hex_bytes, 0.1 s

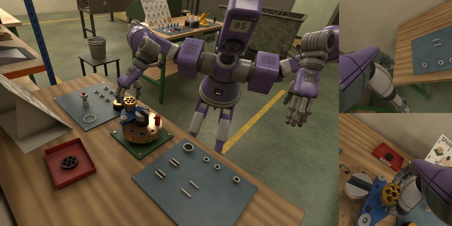R -130 459 686, 0 100 0, -77 0 -64, 52, tips 15 13 124, 24 79 125, 6 79 125, -10 42 56. L 417 348 515, 0 100 0, 34 0 94, 96, tips 15 12 123, 21 -106 124, 4 -106 125, -13 -107 122. Base. Camera 604, 5 60 80, 100 -8 0

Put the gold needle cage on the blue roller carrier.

7FF7FC8298008008009D2800800800800800800800800800800800800800800800800800800000800800800800800800800800800800800800800800800
